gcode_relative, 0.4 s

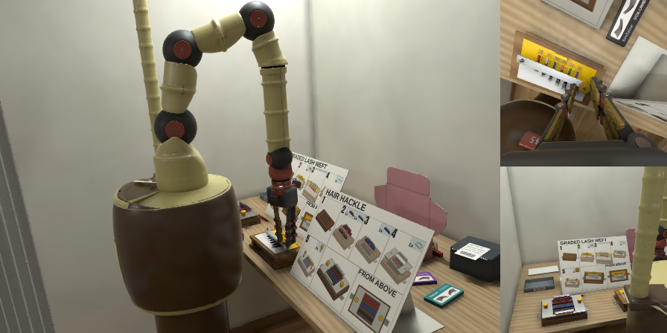R 343 -16 87, 0 0 -100, 62 -78 0, 31. Base. Camera 31 -1217 662, 17 95 -25, 98 -20 -9

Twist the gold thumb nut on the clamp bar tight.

G91 G1 X0.9 Y-0.8 Z-0.6 A-0.2 B-0.1 C50.4 S30.9
